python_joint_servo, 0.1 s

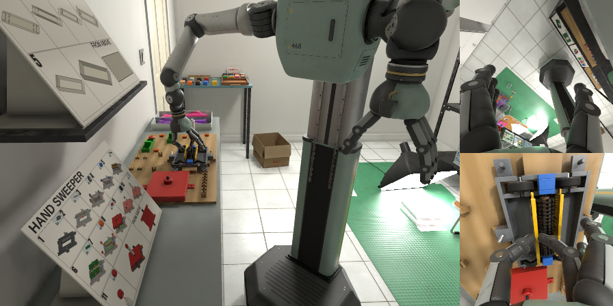R joints 67 87 -110 106 -52 -6 -30, 286 -481 872, -9 10 -99, -71 69 13, 1, tips 0 -10 144, 23 78 144, 0 9 146, -23 80 145. L joints -30 133 20 119 -57 23 -125, 455 359 1159, 0 0 -100, 0 -100 0, 126, tips 0 76 145, 23 -74 147, 0 -74 147, -23 -74 147. Torso joints 882. Base. Camera 1032 502 1400, -66 -63 -41, -69 72 0
right.servo_j([1.178, 1.511, -1.927, 1.851, -0.907, -0.096, -0.528])
right.gripper.move(0.001)
right.move_thumb(0.000, -0.010, 0.144)
right.move_index(0.023, 0.078, 0.144)
right.move_middle(0.000, 0.009, 0.146)
right.move_ring(-0.023, 0.080, 0.145)
left.servo_j([-0.530, 2.320, 0.356, 2.073, -0.988, 0.404, -2.181])
left.gripper.move(0.126)
left.move_thumb(0.000, 0.076, 0.145)
left.move_index(0.023, -0.074, 0.147)
left.move_middle(0.000, -0.074, 0.147)
left.move_ring(-0.023, -0.074, 0.147)
torso.move(0.882)
base.move(0.000, 0.000, 0.000)

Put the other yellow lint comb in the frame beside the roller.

right.servo_j([1.177, 1.509, -1.927, 1.847, -0.904, -0.095, -0.530])
right.gripper.move(0.000)
right.move_thumb(0.000, -0.004, 0.142)
right.move_middle(0.000, -0.003, 0.141)
right.move_ring(-0.023, 0.079, 0.145)
